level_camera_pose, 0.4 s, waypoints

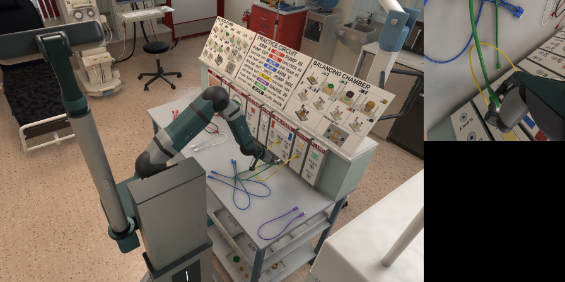R 335 986 1012, 91 39 -15, -9 53 85, 4, tips 18 33 107, 18 58 109, 7 46 63. Base. Camera 1978, 0 64 77, 100 0 0
R584746503591539485491553585004t500500500i500500500m500500500 B500500500

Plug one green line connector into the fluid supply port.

R598753486589539477492564577000t501513492i503484490m500500499
